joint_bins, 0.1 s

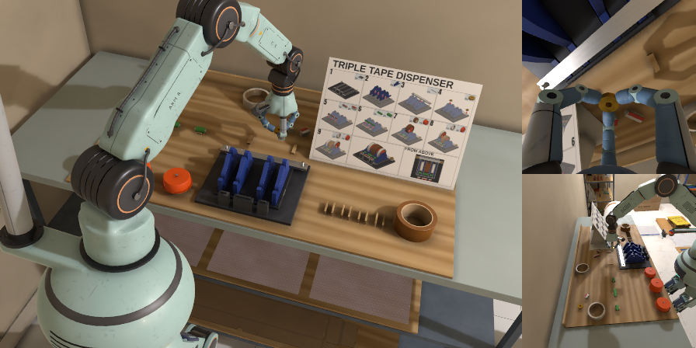R joints 19 41 86 4 46 -48, 525 -181 83, 0 0 -100, 89 45 0, 22, tips 0 -20 132, 17 9 132, -16 9 132. Torso joints 280. Base. Camera -612 -478 1035, 69 21 -69, 32 -95 3

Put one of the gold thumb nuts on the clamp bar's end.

134 127 131 129 127 122 14 128 128 128 128 128 128 128 128 128 128 128 128 128
